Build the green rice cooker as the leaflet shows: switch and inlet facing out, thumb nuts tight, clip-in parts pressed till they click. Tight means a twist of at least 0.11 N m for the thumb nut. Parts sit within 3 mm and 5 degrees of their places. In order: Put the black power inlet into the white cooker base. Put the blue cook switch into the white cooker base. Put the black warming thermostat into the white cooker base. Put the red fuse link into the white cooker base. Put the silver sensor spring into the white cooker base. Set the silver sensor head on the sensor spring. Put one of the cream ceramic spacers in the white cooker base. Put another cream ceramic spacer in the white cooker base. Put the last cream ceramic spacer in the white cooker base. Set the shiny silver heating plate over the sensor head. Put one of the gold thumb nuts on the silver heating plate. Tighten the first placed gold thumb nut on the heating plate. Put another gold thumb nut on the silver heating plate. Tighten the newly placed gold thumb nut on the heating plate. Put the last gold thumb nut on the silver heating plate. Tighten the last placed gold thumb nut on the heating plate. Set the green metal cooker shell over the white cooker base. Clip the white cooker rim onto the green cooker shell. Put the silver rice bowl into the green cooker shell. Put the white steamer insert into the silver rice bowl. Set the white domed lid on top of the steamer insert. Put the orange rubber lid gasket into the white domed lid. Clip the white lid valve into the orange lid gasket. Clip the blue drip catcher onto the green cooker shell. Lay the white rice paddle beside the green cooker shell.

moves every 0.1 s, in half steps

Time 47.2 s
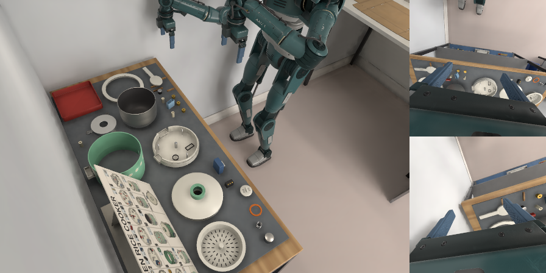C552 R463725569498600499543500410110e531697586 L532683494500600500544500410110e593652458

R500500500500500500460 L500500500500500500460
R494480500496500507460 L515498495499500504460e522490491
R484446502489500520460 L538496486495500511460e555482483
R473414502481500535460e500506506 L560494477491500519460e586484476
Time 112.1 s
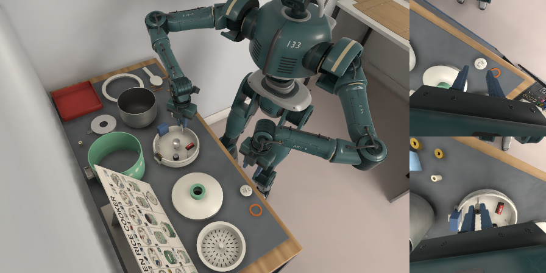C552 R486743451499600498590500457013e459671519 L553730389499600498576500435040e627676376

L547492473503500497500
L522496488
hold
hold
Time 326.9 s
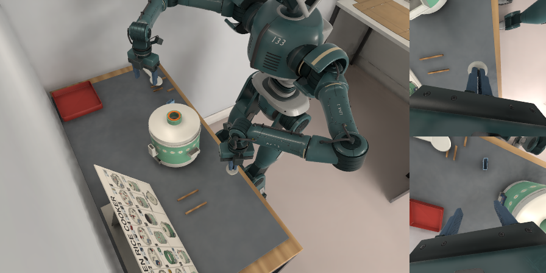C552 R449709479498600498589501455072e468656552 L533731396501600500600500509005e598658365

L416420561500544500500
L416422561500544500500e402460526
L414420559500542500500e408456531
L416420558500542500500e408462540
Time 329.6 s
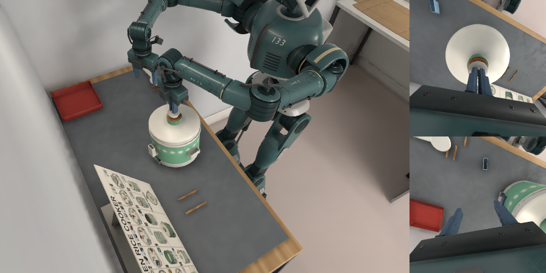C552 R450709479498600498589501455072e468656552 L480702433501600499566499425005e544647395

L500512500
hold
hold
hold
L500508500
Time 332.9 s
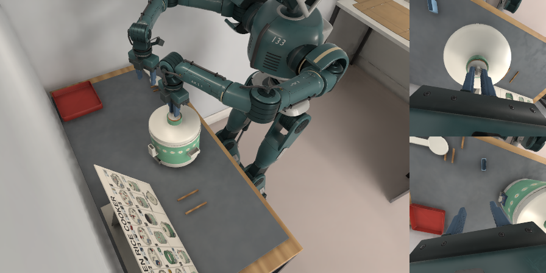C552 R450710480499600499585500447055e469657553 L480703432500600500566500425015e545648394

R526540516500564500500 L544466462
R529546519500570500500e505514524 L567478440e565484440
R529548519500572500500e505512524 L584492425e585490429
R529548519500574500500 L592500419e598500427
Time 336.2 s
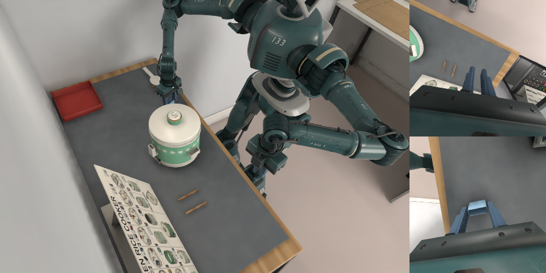C552 R470756494499600502434501425041e473676565 L550701370500600500566499425015e624655368

R500500500500500500460
R500500500500500500490
R500500500500500500490
R501488499500500500490
R501466496
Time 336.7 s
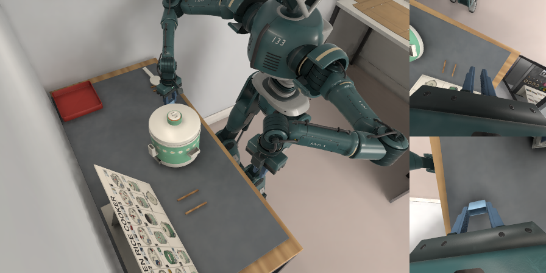C552 R470754493499600502434501425039e473676565 L550701370500600500566499425015e624655368

R505440486e494474495
R512422473e490466485
R518406454501502501500e485464467
R523396440e483464451
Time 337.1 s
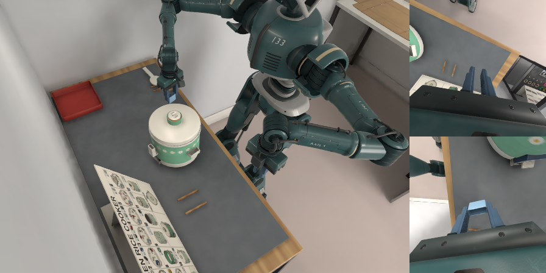C552 R473737486498600502433500426039e471669562 L550701370500600499566499425015e624656368

R525390433500504500500e484460438
R526388428e485454431
R527390427500504500500
R527392424500504500500
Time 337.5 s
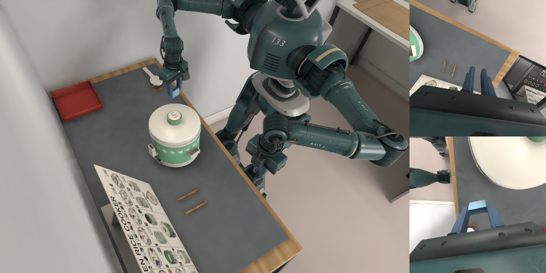C552 R478714471498600502431500427039e468660548 L550701370500600499566499425015e624656368

R530406416500504500500
R536428403500504500500
R542444391500506500500
R543448384500506500500e529466382
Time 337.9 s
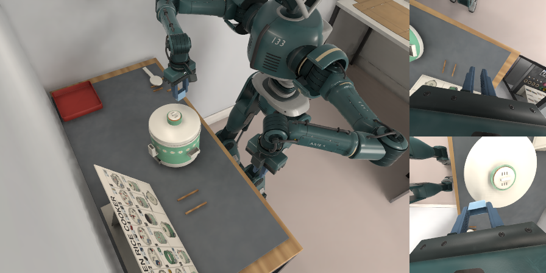C552 R486699451499600502429501430039e469653526 L550701370500600499566499425015e624656368

R543466381499506499500e539470383
R544496383497506500500
R543530384499506501500
R542554388499506501500
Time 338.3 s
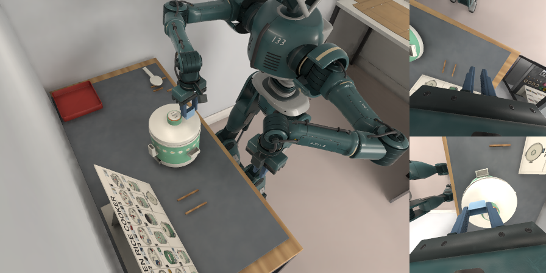C552 R495699426499600503426501433039e479650502 L550701370500600499566499425015e624655368

R535574404
R526592426
R513596451497502500500
R502588477e515540481
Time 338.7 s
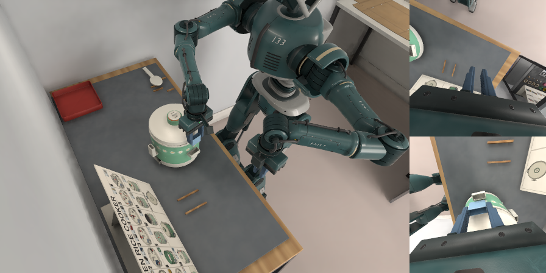C552 R500717412499600502424501435039e489659487 L550701370500600499566499425015e624655368

R497570494
R499552501
R499532501
hold
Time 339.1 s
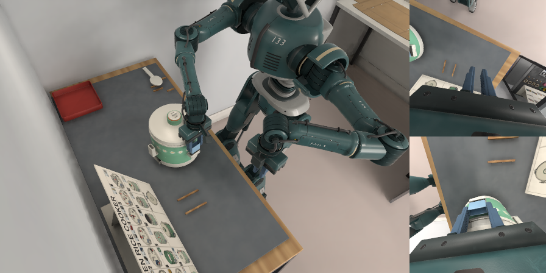C552 R499726412499600502424501434039e489664486 L550701370500600500566499425015e624655368

hold
R500500500
hold
R499504501503500511500
R497508503511498529500
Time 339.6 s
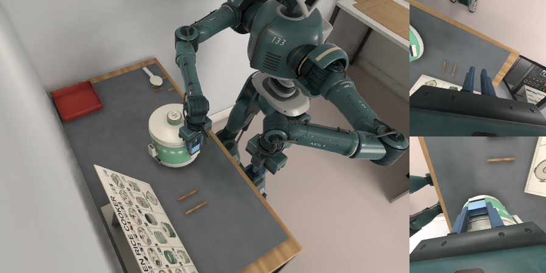C552 R499727412494600503425498434039e490664486 L550701370500600499566499425015e624655368

R499510504511498532500
R500510503506498520500
R500510503502500504500
R504506501500500497500
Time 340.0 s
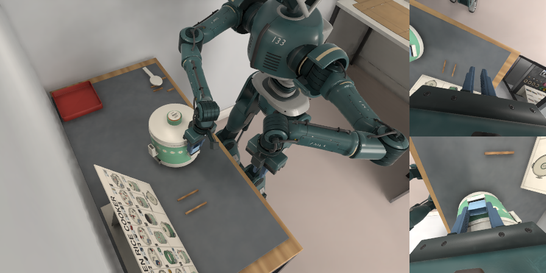C552 R499729413482598508426492433039e493663482 L550701370500600500566499425015e624655368

R506504500497500492500
R503502500495500485500
R499504501494500480500
R499504501492500479500
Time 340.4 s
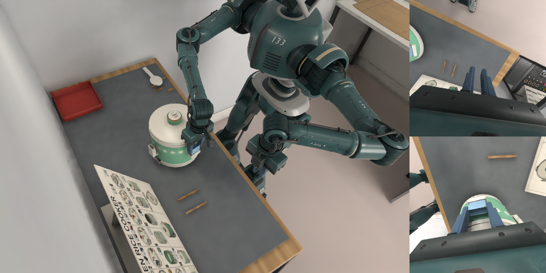C552 R499730413493600504425497434039e491665485 L550701370500600500566499425015e624655368

R499508501494500483500
R497516500
R497518500
hold
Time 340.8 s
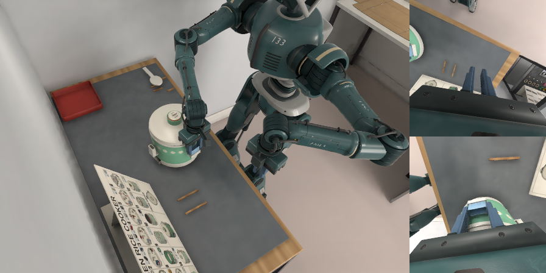C552 R499732413499600502425500434039e489668487 L550701370500600500566499425015e624655368

hold
hold
R500500500499500501515
R500500500499500501510
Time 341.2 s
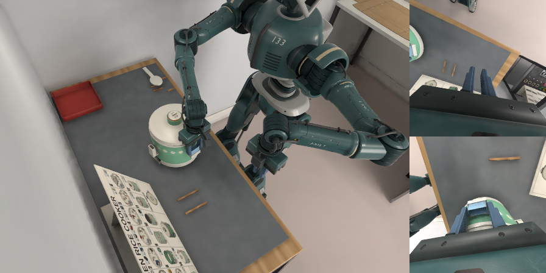C552 R499732413499600501425500434048e489668487 L550701370500600500566499425015e624655368

hold
hold
R499496499
R497478500
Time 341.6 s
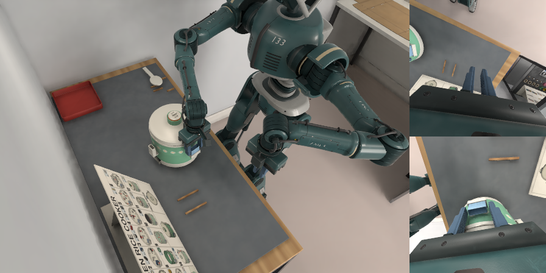C552 R499732413498600501425500434049e489668487 L550701370500600500566499425015e624655368

R499452501
R500424503e493452502
R499404507500498500500
R484400537501492501500
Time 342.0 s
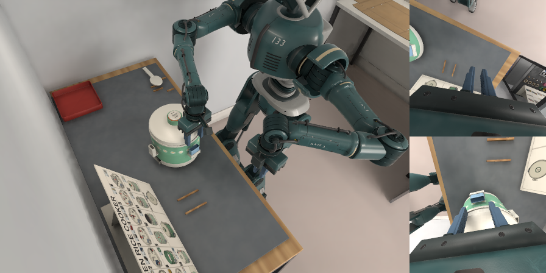C552 R498715414498600501426499433049e487660488 L550701370500600500566499425015e624656368

R471406572501484499500
R458422600501478499500
R454440613501474499500
R450468621501472499500e444484618
